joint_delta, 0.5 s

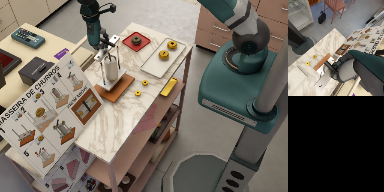R joints -12 44 82 58 -79, 588 84 304, -4 -61 -79, -7 79 -61, 6, tips 15 37 124, 21 59 125, 4 57 125. Torso joints 938. Base. Camera -27 812 1135, 32 -53 -78, -86 -51 0

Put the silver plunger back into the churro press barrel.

R503519503478502494t500511496i500490496m500493496 B500500500
